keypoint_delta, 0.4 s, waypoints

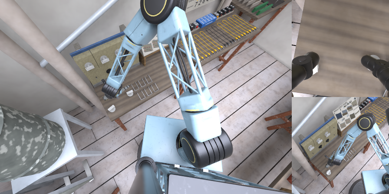R -255 854 429, -22 91 36, 76 -7 65, 70, tips 0 -48 176, 30 122 159, 0 46 178, -30 123 159. Base. Camera 1015, 0 91 42, 100 0 0

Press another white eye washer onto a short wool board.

R435564461553515405550529422t500500500i500503497m500500500r500502498 B500500500
